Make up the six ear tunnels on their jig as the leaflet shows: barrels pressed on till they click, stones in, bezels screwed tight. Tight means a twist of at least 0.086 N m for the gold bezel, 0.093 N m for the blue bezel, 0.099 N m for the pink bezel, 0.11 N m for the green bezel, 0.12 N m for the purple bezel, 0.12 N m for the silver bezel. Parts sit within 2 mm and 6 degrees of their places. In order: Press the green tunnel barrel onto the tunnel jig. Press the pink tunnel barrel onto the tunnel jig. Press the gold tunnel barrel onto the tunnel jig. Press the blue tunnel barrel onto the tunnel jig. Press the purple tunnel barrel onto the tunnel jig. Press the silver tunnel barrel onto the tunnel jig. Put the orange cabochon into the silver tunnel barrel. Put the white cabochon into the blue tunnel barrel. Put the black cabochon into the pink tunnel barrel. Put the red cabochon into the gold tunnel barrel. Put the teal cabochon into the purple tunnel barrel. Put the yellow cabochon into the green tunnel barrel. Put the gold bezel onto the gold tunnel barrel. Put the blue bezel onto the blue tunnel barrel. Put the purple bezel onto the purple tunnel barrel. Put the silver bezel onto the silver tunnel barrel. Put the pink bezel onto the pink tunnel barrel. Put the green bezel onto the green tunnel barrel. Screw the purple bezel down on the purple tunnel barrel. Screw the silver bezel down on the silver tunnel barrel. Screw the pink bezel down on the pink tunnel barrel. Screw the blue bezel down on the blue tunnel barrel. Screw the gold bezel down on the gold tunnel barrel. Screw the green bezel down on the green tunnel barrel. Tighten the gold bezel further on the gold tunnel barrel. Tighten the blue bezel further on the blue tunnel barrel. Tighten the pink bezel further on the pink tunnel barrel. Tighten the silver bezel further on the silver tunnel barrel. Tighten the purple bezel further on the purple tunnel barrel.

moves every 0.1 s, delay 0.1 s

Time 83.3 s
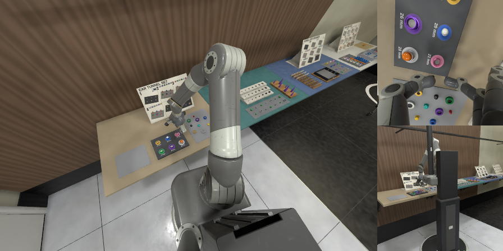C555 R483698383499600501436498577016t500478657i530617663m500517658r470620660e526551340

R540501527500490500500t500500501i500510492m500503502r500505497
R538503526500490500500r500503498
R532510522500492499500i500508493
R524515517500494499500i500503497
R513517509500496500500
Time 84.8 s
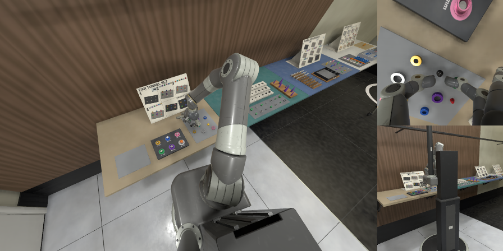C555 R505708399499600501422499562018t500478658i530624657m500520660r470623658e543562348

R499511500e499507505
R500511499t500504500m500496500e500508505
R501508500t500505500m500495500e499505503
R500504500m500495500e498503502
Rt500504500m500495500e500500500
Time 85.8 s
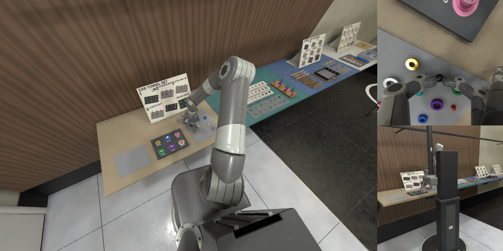C555 R505713398499600501422498562008t500482657i530621660m500514659r470618663e542565350

R500499500i500492506r500498502
R500495500i500492506m500495498r500497502
R499489500t500504498i500492505r500495504
R497477497501499499500i500492505r500494504
R492468493501498499500i500492505r500494504
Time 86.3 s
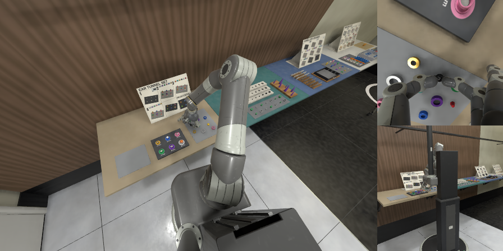C555 R505710398499600502422498562008t500483658i530609669m500514660r470611668e542563349

R479472483503497498500i500492505
R469481474505495496500i500493504r500496502
R462491469506493495500e459479484
R461497468506493495500r500497502e455485485
R464501469506494495500i500497501r500495502e453489485
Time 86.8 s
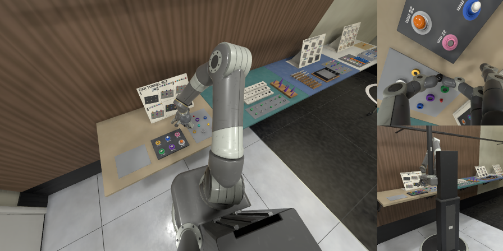C555 R490699386504599511416498554008t500483658i530600674m500514660r470604672e530550340

R466504472506494496500e455492486
R474508479505496497500e464498491
R485511487503497498500i500497501r500495502e474503497
R495510497
R500508502
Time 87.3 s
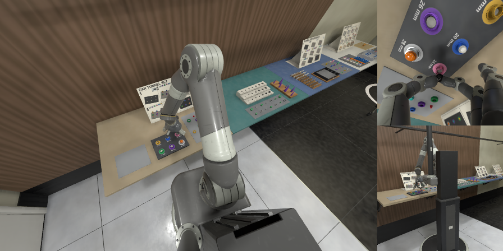C555 R476702375509598520412498547008t500483658i530596676m500514660r470598675e508547334

R501505503
R501502502
R501501501
hold
hold
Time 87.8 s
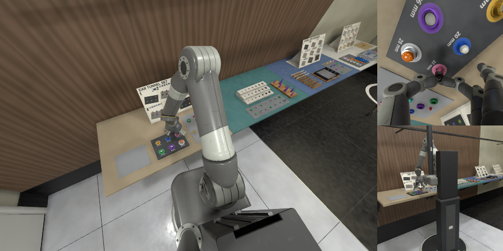C555 R477705376509598520412498547008t500483658i530595676m500514660r470596676e507549335

hold
R501502500
R501503500
R500503500
R500502499
R500502498
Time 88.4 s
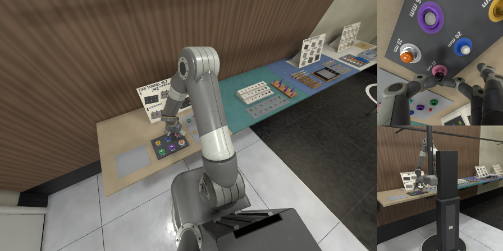C555 R477706376509598520412498547008t500483658i530595676m500514660r470596676e506550336

R499501498
R499501499497500501500
R500501499494500503500
R501502501491500506500
R501502501489500506500
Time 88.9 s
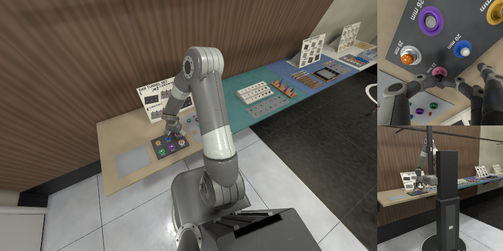C555 R477706376506599514412498547008t500483658i530595676m500514660r470596676e510551338

R500502501490500505500
R500502500493500504500
R500501500
R501501501t500503499m500496499
R501500501t500501500m500498500
